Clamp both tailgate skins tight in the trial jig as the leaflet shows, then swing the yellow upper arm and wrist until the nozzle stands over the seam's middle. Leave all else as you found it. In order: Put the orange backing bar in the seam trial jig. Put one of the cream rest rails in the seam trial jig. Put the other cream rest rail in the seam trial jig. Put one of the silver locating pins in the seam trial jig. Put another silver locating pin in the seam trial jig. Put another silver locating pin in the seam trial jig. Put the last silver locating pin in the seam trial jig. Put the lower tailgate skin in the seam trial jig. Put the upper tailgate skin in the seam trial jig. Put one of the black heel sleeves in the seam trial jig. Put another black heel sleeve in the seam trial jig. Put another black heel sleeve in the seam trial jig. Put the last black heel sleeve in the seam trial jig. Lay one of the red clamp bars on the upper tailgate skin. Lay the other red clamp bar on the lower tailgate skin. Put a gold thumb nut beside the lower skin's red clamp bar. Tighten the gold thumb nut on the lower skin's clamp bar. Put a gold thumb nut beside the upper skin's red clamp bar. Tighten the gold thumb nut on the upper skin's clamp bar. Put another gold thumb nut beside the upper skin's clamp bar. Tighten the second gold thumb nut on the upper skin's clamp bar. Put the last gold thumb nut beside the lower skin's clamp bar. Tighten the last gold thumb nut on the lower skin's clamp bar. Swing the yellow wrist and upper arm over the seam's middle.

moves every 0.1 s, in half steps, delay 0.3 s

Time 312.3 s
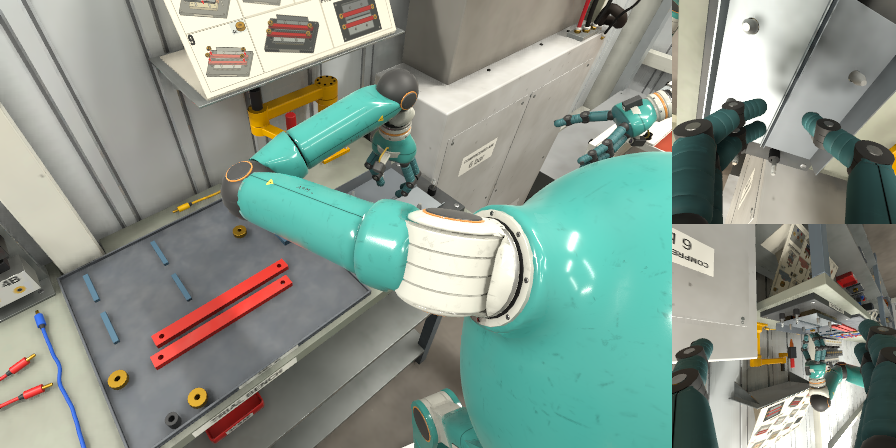C548 R633634430417556502498500400126t500425646i512574647m488574647e714633370 L526648406506599509410501543031t500525646i512477646m488476647e465607356

L430502459496474501500
L430502459496474501500
L430500457496474501500
L435502456496474499500
L441504453498474500500
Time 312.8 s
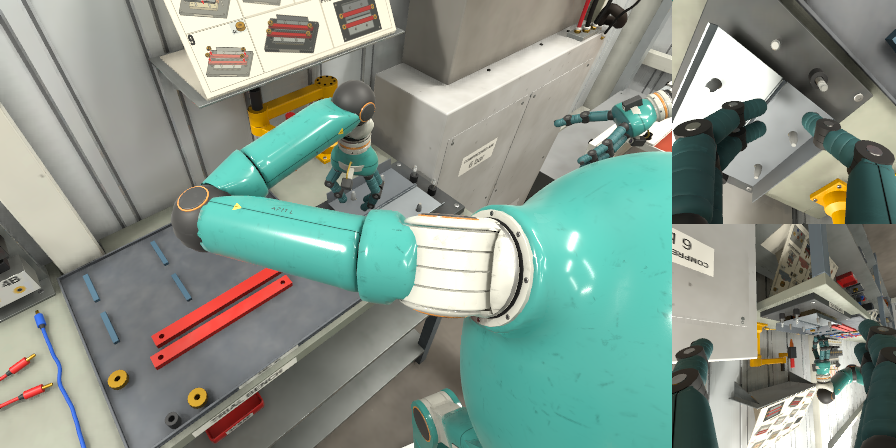C548 R633634430417556502498500400126t500425646i512574647m488574647e714633370 L508648396504600506402502521031t500525646i512477646m488476647e455601336

L441504451498476500500
L441504451498478500500e497420422
L441504453498478500500
L443504456498478500500
L443504456498478500500
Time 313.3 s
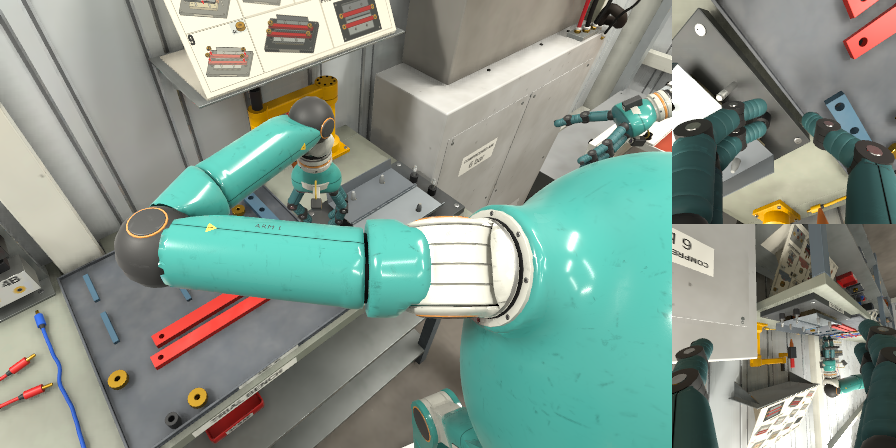C548 R633634430417556502498500400126t500425646i512574647m488574647e714633369 L489649382503600504400503495031t500525646i512477646m488476647e452585314

L447502456500478500500
L447504454500476500500
L445506454498476500500
L447508452498478500500
L450510449498478500500
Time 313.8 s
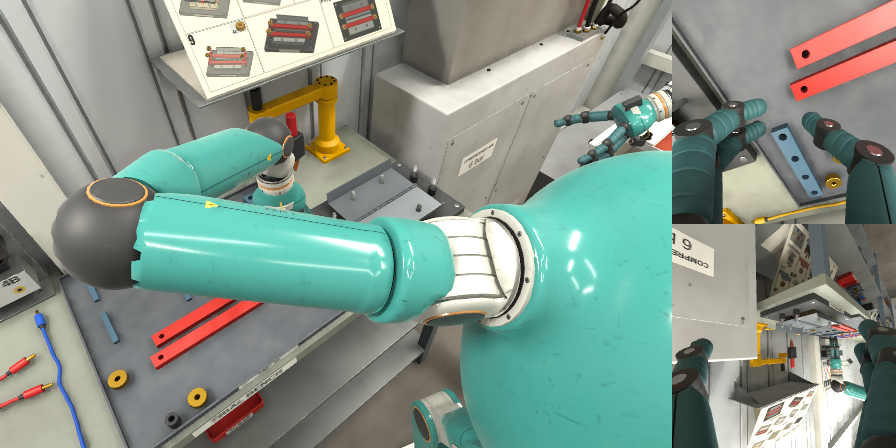C548 R633634430417556502498500400126t500425646i512574647m488574647e714633369 L475650370502600504403503476031t500525646i512477646m488476647e459558301

L457508446500478500500
L463506443500478500500
L469508442498480500500
L471510442498480500500e523482482
L470512440500478500500e522484481
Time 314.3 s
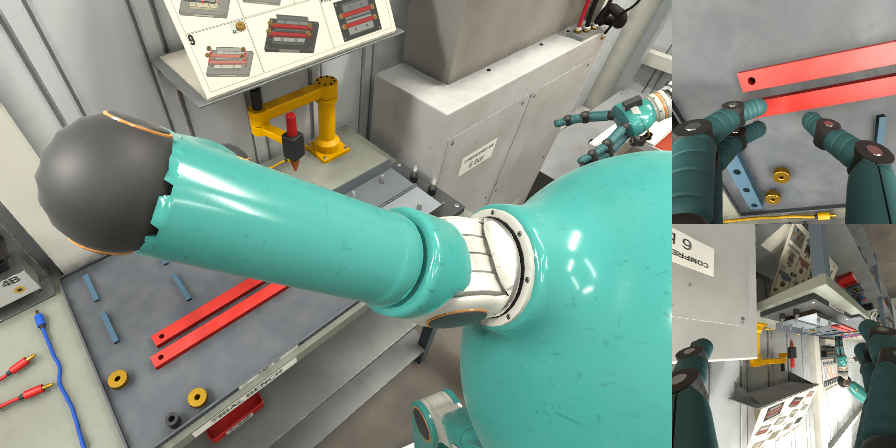C548 R633634430417556502498500400126t500425646i512574647m488574647e714633369 L462652356502600504410503456031t500525646i512477646m488476647e468544297

L470510440500480500500
L468510440500480500500
L466512439498480500500
L467510435498480500500
L469508434498478500500
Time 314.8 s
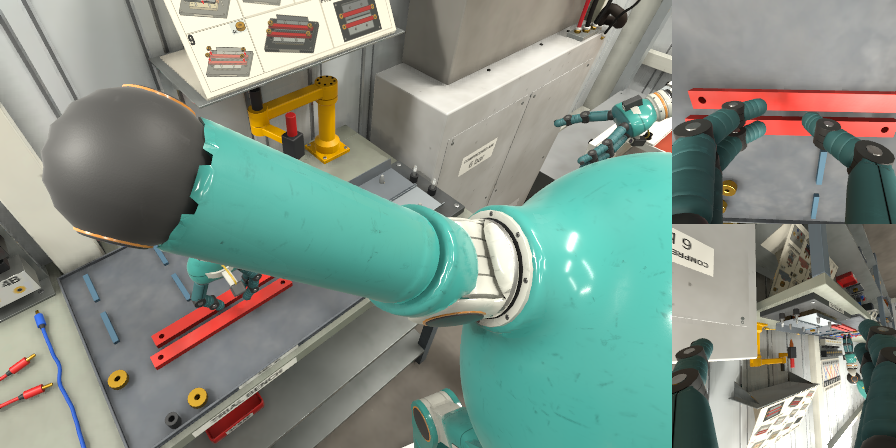C548 R633634430417556502498500400126t500425646i512574647m488574647e714633370 L454655340501600503421503439031t500525646i512477646m488476647e474539293

L473506434500478500500
L473502434500480500500
L476504439500482500500
L479506446498484500500
L484508453498490500500
